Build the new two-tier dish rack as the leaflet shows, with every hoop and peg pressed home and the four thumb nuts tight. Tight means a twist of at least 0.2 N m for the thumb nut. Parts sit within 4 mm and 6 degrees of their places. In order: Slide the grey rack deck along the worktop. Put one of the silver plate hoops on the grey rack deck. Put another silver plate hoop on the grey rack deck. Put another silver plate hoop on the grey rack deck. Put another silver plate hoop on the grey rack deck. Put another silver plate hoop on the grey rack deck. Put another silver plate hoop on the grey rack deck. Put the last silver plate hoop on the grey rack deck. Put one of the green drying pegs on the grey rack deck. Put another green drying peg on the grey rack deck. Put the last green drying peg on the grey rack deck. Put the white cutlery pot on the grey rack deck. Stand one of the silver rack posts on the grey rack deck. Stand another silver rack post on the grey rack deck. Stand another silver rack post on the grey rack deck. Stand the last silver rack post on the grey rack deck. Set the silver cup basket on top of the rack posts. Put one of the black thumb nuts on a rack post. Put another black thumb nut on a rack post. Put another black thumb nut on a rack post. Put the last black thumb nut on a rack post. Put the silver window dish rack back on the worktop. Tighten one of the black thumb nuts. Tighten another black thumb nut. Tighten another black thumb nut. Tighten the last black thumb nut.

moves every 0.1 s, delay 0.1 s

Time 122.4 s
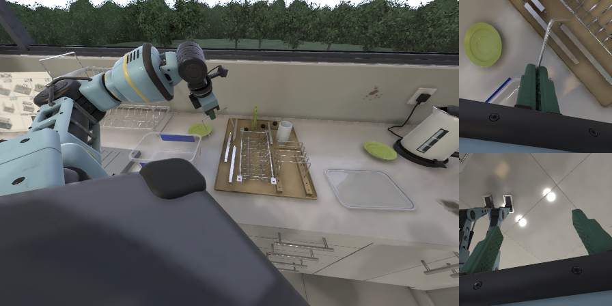C543 R611564200500600500580500440089e603539129 L482574381513591539547529417003e403543339 E549543

L435501514501489502500e466506470
L432502511501489502500
L433502509501488502500
L433500508501488503500
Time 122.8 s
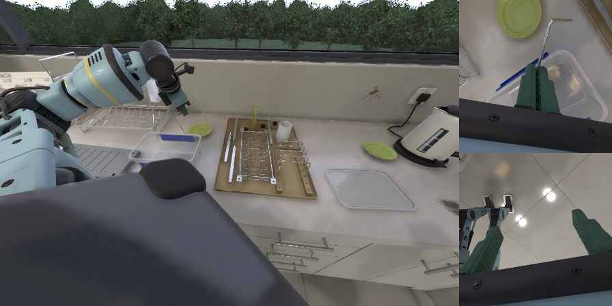C543 R611564200500600500580500440089e603539129 L454574387505591542560531426003e388545325 E549543

L434498508501488503500e480504471
L436499507500489502500e484505474
L437501505500489503500e485503474
L439504500500489504500e487501475
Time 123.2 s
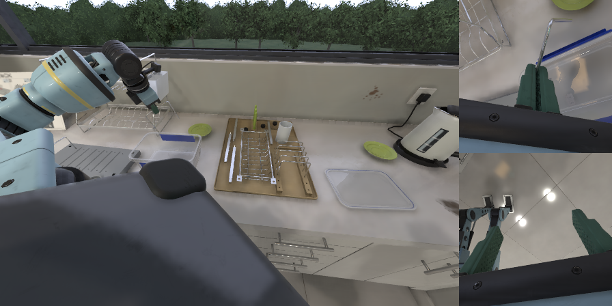C543 R611564200500600500580500440089e603539129 L424574391494590543571534438003e378546312 E549543

L441506496499489504500e489501477
L439509492498488504500e490502477
L437511490497487505500e491500477
L435514488497488505500e492499477
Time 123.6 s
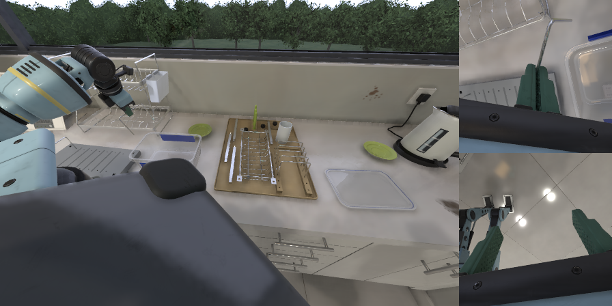C543 R611564200500600500580500440089e603539129 L397577390482590539579537451003e373547301 E549543

L435514487497488505500e494499481
L435514485497487505500e495499483
L436515483496487505500e496499486
L438515481496486504500e497498490
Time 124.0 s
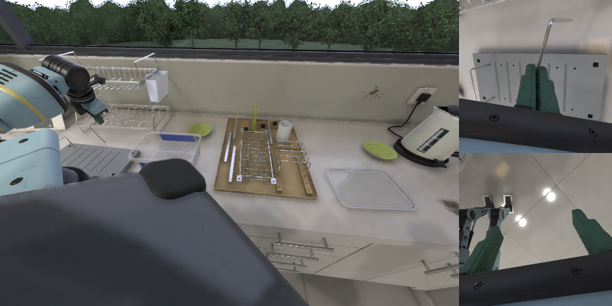C543 R611563200500600500580500440089e603539129 L368583384469590530584541465003e370546292 E549543

L439515480495486504500e499498493
L440516478495487504500e499499496
L443517476495487504500e499501498
L457518481496490503500
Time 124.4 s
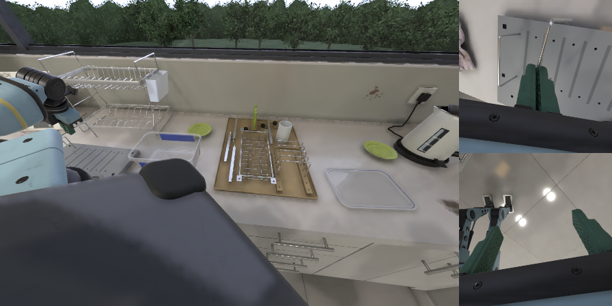C543 R611563200500600500580500440089e603539129 L340590375459590516587544479003e369546289 E549543

L473518489497494502500
L488510495499497502500
L497503499500499501500
hold
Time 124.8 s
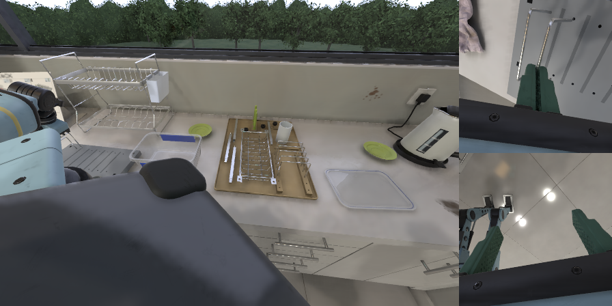C543 R611564200500600500580500440089e603539129 L327597369454589507588546487003e370548290 E549543

L501500500
hold
L501503501
L501507503
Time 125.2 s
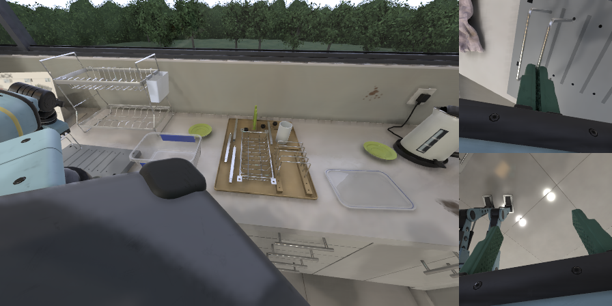C543 R611564200500600500580500440089e603539129 L327598369454589507588546487003e370548290 E549543

L501509503
L501509502
L501506501
hold
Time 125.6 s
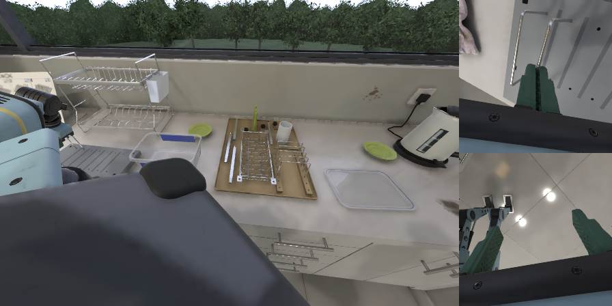C543 R611564200500600500580500440089e603539129 L327602370454589507588546487003e370549291 E549543

hold
hold
hold
hold
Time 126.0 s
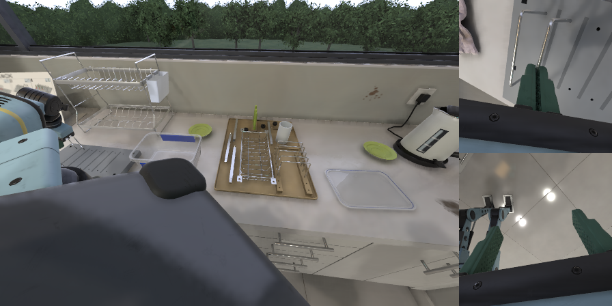C543 R611564200500600500580500440089e603539129 L327602370454589507588546487003e370549291 E549543

hold
hold
L500505501
L500510502
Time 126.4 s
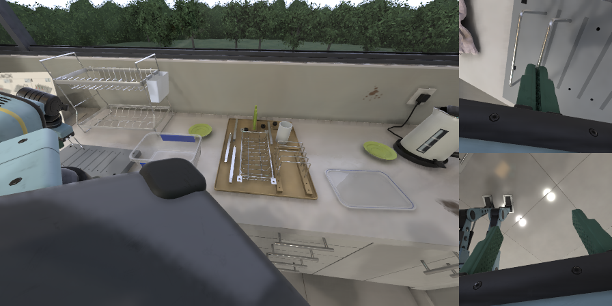C543 R611564200500600500580500440089e603539130 L327602370454589507588546487003e370549291 E549543

L500512502
L501510502
hold
hold
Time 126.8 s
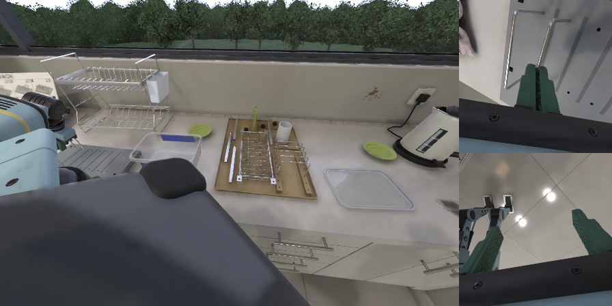C543 R611564200500600500580500440089e603539130 L327605370453588507587547487003e370550292 E549543

hold
L501502503
L500498503
L500497503500500499500
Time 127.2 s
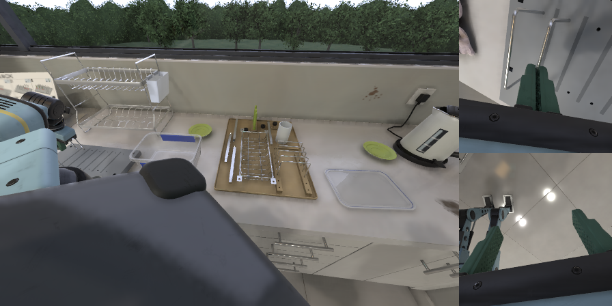C543 R611564200500600500580500440089e603539130 L327605370454589507588546487003e370550291 E549543

hold
hold
hold
L500498499500499500517
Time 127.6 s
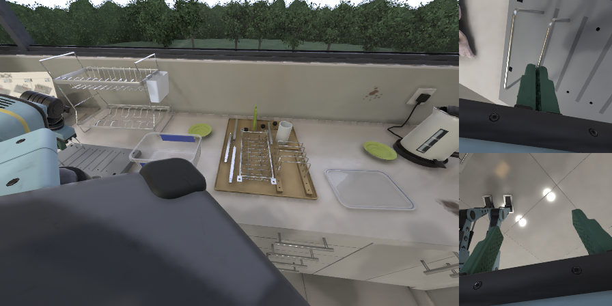C543 R611564200500600500580500440089e603539129 L327605370455589507588546487003e370550292 E549543

L501499499
hold
hold
hold
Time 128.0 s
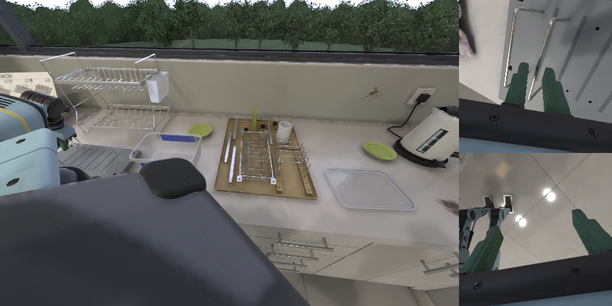C543 R611564200500600500580500440089e603539130 L327604370455589507588546487020e370550292 E549543

hold
hold
hold
hold
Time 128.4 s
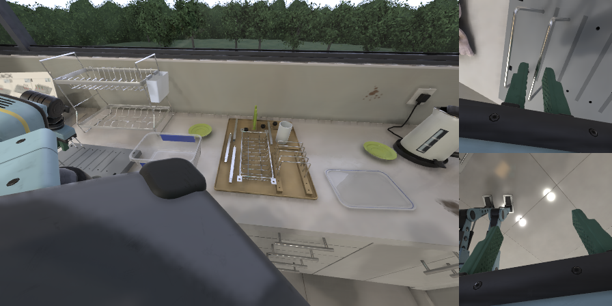C543 R611564200500600500580500440089e603539129 L327604370455589507588546488020e370550292 E549543

hold
L500501499
hold
L500500500
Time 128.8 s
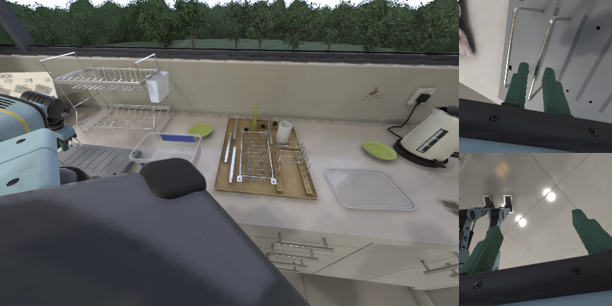C543 R611564200500600500580500440089e603539129 L327605370455589507588546488020e370550292 E549543

hold
E498500
E483500
E457500
E431500
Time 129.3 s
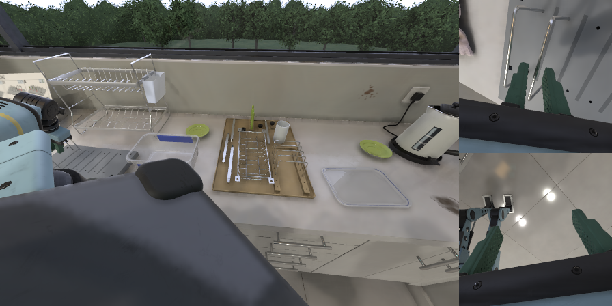C543 R612564204500600500582500443089e607539133 L322604363455589505589546491020e368550287 E547543

E419500
E431500
hold
hold
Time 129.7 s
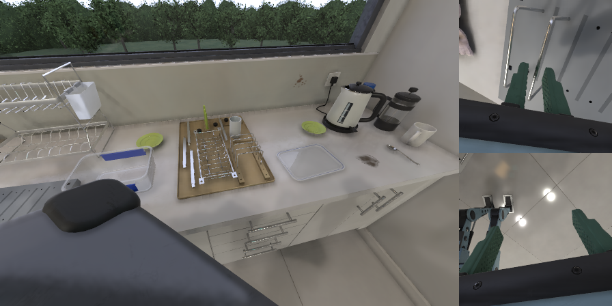C543 R615564240500600500596500471089e632539171 L290604302455589491587546519020e357550243 E529543

hold
hold
hold
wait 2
L506486501499501500500
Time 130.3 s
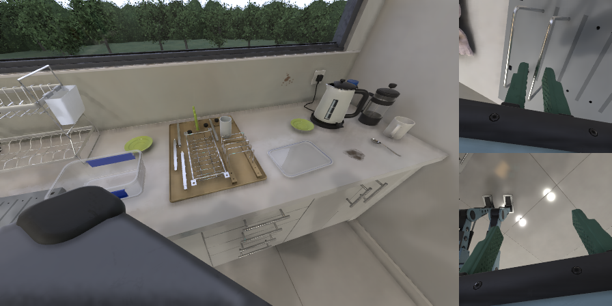C543 R614564245500600500597500474089e634539176 L287604294456589489586546522020e357550238 E526543

L516474504499502500500e501493493
L536479509500506499500
L555490514500510497500
L563497517499512497500
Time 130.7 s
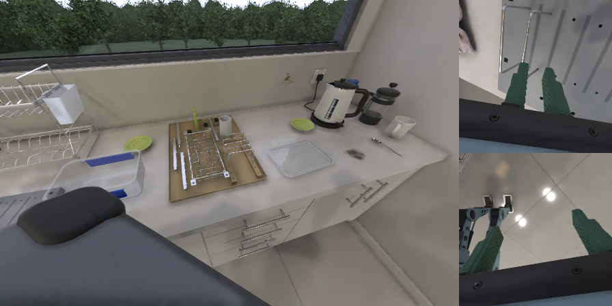C543 R614563244500600500597500474089e634539176 L299596297456589492588545516020e357547233 E526543

L565501519499513497500e502501491
L565502519499513496500e501503496
L564501519499512496500e499502504
L564500519499512496500e498501508
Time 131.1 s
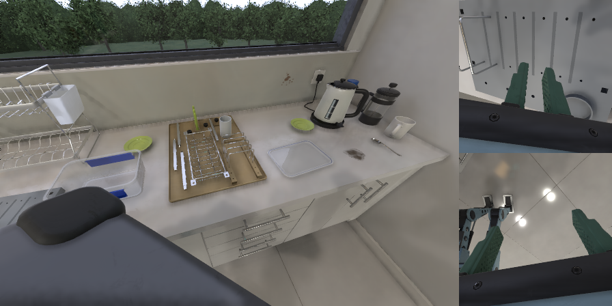C543 R614563244500600500597500474089e634539176 L327595305459591499591541498020e358547228 E526543

L565499519499513496500e497501513
L565499519499513497500e496502518
L565499519500513497500e496501524
L565501519500513498500e496501530
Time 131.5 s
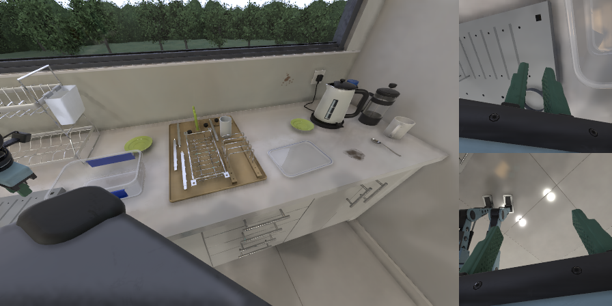C543 R614564244500600500597500474089e634539176 L356595313463593506590538479020e357548234 E526543

L564501519500513499500e497500538
L565501520500513499500e498499545
L565500521501512500500e502499554
L565500520501512500500e507499560
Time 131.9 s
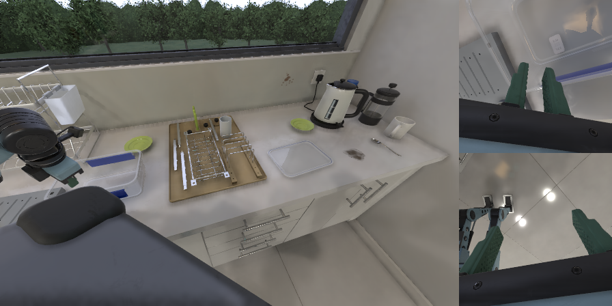C543 R614564244500600500597500474089e634539176 L384595321465593513585537462020e356547250 E526543

L565501520500513500500e512499564
L564501519501513500500
L564502519501513500500
L564500519501513500500
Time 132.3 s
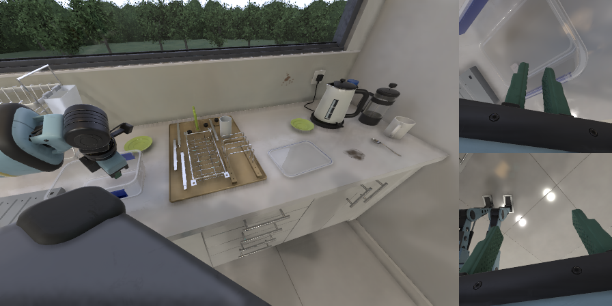C543 R614564244500600500597500474089e634539176 L413595330467592521576539447020e361546278 E526543

L565500519501513500500
L565500518500513499500
L565500518500513499500
L565499519501513500500e551496545
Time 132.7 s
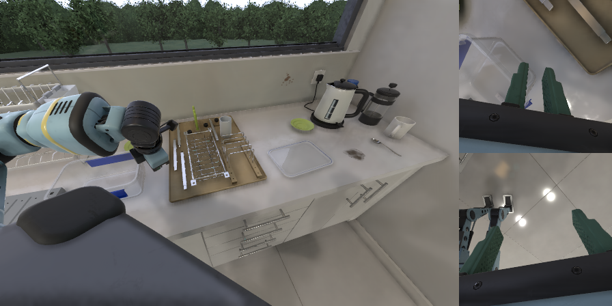C543 R614564244500600500597500474089e634539176 L442595338472592528564539434020e378545306 E526543

L565499519501513500500
L565498519501513500500
L564499518501513500500
L564499518502513500500
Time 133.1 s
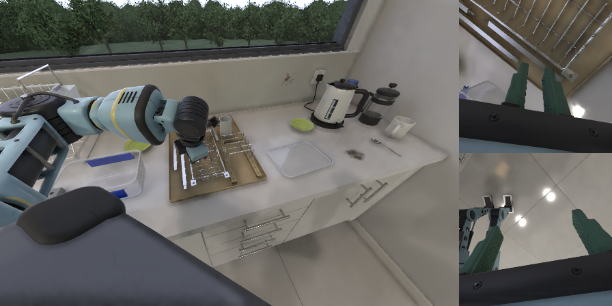C543 R614564244500600500597500474089e634539176 L471595346478592534549540423020e403544324 E526543

L565499517502513500500e555497516
L564500516501513500500e554496512
L559500516501512500500e549497507
L548501514501510499500
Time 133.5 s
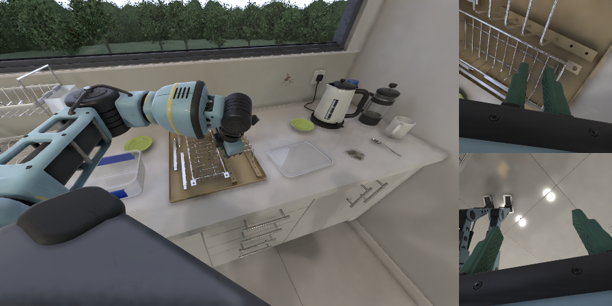C543 R614564244500600500597500474089e634538176 L499595353484591538533542415020e428542331 E526543

L536499512501508499500
L518502507
L505500503
L499500501501501499500
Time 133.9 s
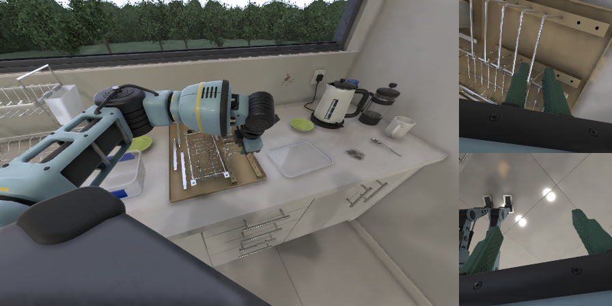C543 R614564244500600500597500474089e634539176 L512595357488591540525542413020e442543332 E526543

hold
L499500500500500500500
L500501501
L499507505
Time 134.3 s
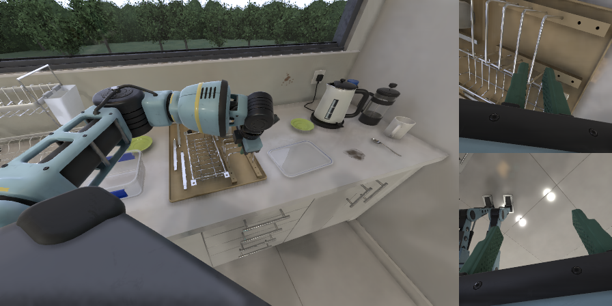C543 R614564244500600500597500474089e634539176 L512595357488591541525542413020e441543332 E526543

L497514508
L497516509
L498515508
L498513507
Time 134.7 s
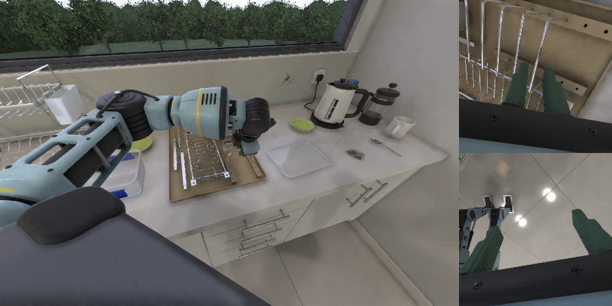C543 R614564244500600500597500474089e634539176 L511601361488591541525542413020e441546332 E526543

L498511505
L498507503
hold
L500500500
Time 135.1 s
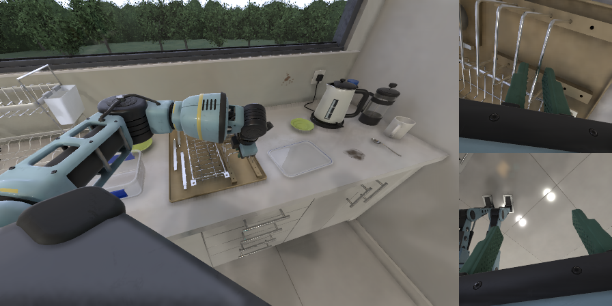C543 R614564244500600500597500474089e634539176 L510605363488591541525542413020e440548332 E526543

L500500499500500500480
hold
L500500500
hold
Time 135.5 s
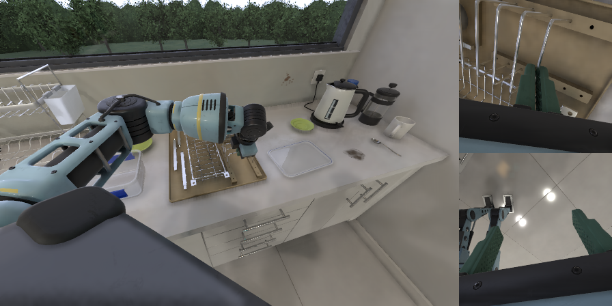C543 R614564244500600500597500474089e634539176 L510605363488591541525542413003e440548332 E526543

hold
hold
L500491501
L499481502
L499472501e499483500
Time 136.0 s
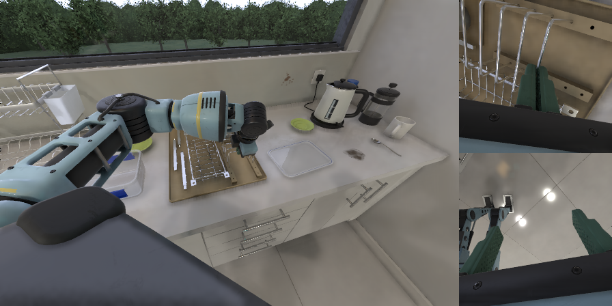C543 R614564244500600500597500474089e634539176 L510602363488591541525542413003e440548332 E526543

L500466500
L500460501
L500458501
L500464500
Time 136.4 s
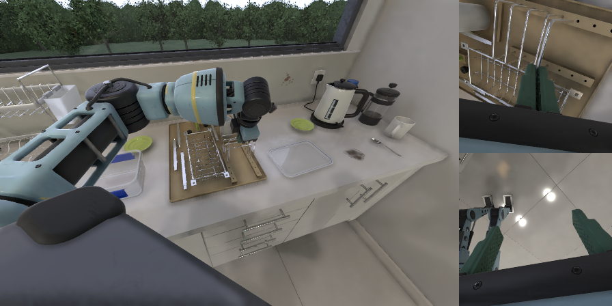C543 R614564244500600500597500474089e634539176 L510586363488591541525542413003e440540332 E526543

L500474499
L500486500
hold
hold
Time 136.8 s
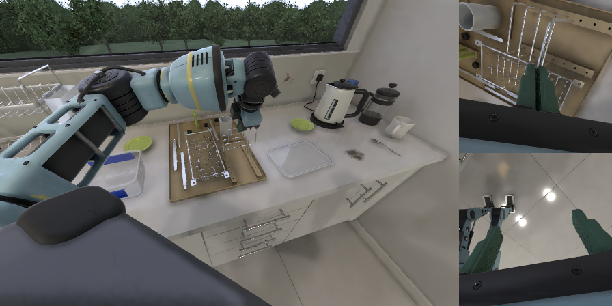C543 R614564244500600500597500474089e634539176 L510576363488591541525542413003e440535331 E526543

hold
B502498506
B505495517
B508492528
B512489539
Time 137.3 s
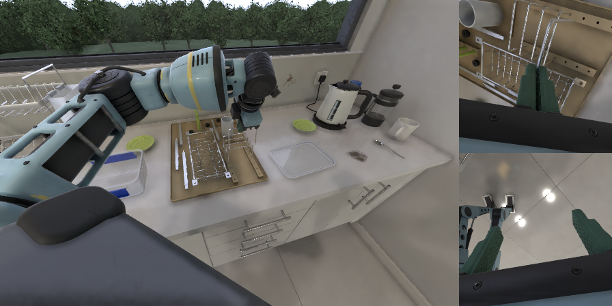C543 R614564244500600500597500474089e634539176 L510576363488591541525542413003e441535332 E526543

B515486549
B518483558
B520482564
B522481570
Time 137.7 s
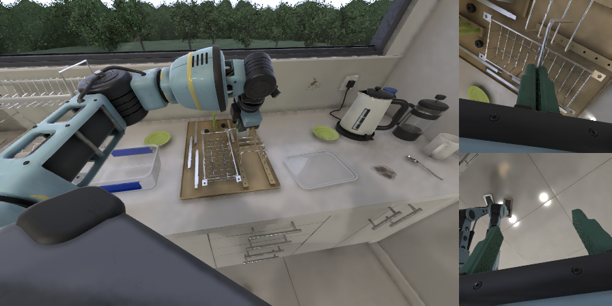C543 R614564244500600500597500474089e634539176 L510577363488591541525542413003e440535331 E526543

B523479574
B523479576
B523479575
B523479574
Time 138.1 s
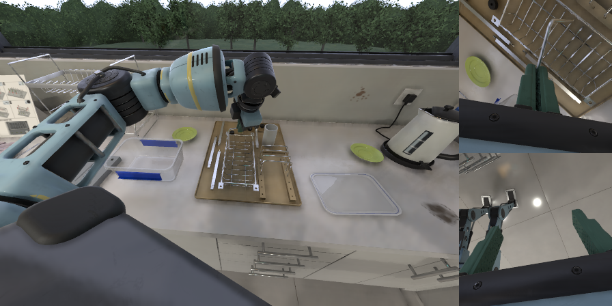C543 R614564244500600500597500474089e634539176 L510577363488591541525542413003e440535331 E526543

B522480571
B521482565
B518484558
B515486550
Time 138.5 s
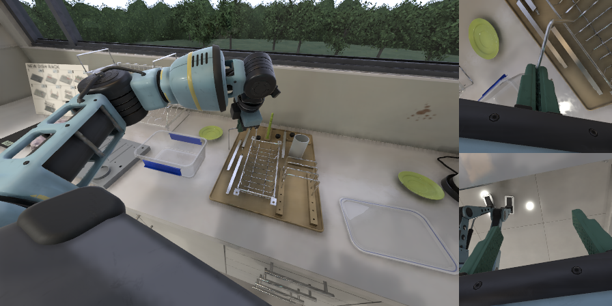C543 R614564244500600500597500474089e633539176 L510577363488591541525542413003e440535331 E526543

B512489540
B509491530
B505494519
hold
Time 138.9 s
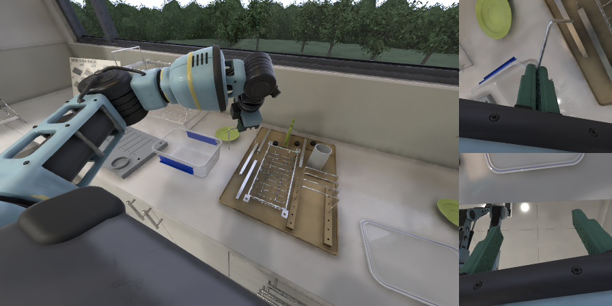C543 R614564244500600500597500474089e634539176 L510577363488591541525542413003e440535331 E526543

hold
hold
hold
hold
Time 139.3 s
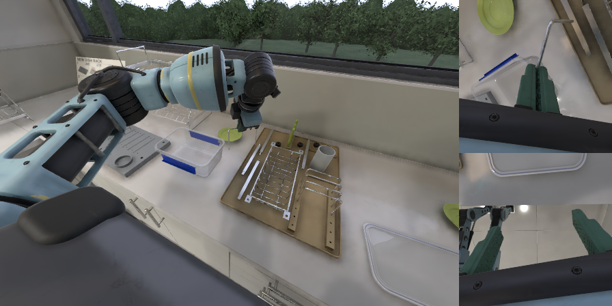C543 R614564244500600500597500474089e634539176 L510577363488591541525542413003e441535332 E526543

L485499504500498500500
L468498509500495500500
L453498514500493500500
L445498517499491500500
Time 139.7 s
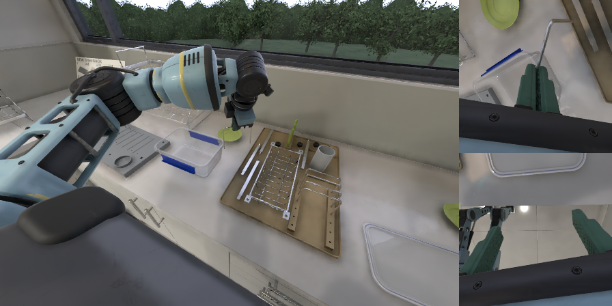C543 R614564244500600500597500474089e633539176 L503576365487591540528542414003e434535331 E526543

L441498518500490501500e456500492
L440499518500491501500e456498489
L439498519500491501500
L438498520500490501500
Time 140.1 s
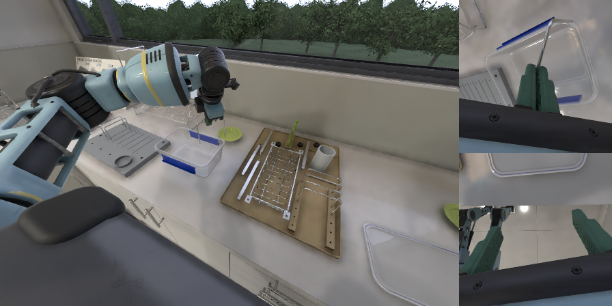C543 R614564244500600500597500474089e634539176 L474575374480591538541542419003e411536327 E526543

L439499519500490501500
L440499518501491501500
L441499517501491501500
L440500517501490500500e473501484
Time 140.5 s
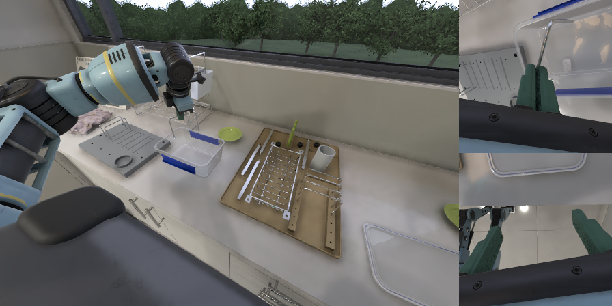C543 R614564244500600500597500474089e634539176 L451575381475590535550543425003e400538322 E526543

L440501518500490500500e476500484
L439503518500491501500e481502487
L439508517501491501500e483505487
L440513517502491501500e486506490
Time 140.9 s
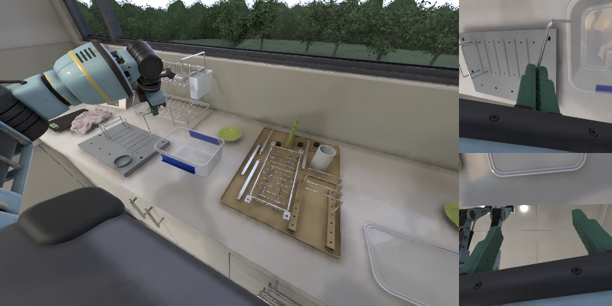C543 R614563244500600500597500474089e634538176 L424575389470590531561543433003e390538315 E526543

L442516518502491502500e490505492
L443519518502491502500e495507497
L443516518502491501500e497505497
L442517517502492501500e500504501
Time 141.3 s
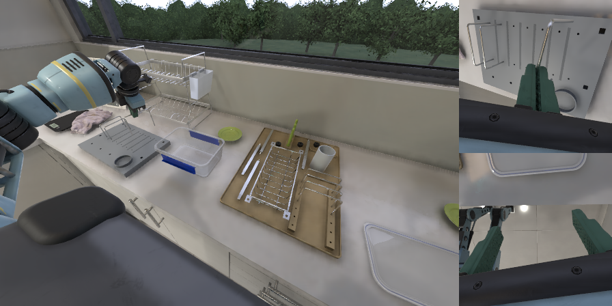C543 R614564244500600500597500474089e634539176 L397582397464589528569546443003e385541312 E526543

L443519518502492501500
L448519517502492502500
L461519513502494502500
L476518509501496501500
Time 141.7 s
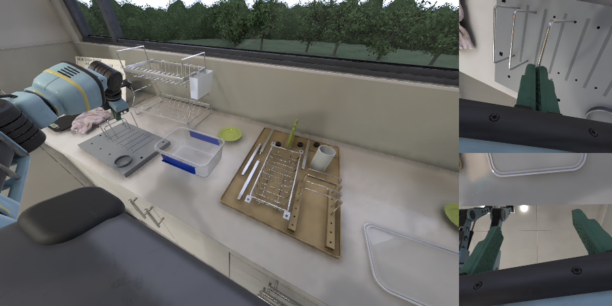C543 R614563244500600500597500474089e634539176 L372590404459588525575548454003e388544314 E526543

L490511505
L499503502
hold
hold
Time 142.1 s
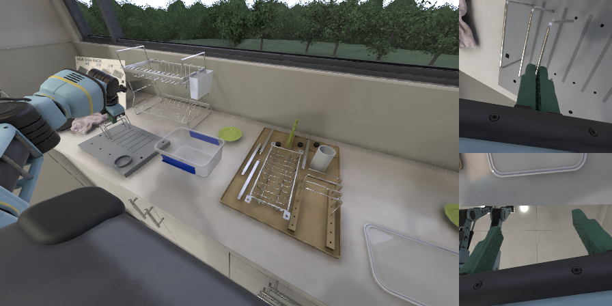C543 R614563244500600500597500474089e634539176 L365595407458587524576549457003e391546316 E526543

hold
hold
L501506503
L502512505
L502513504
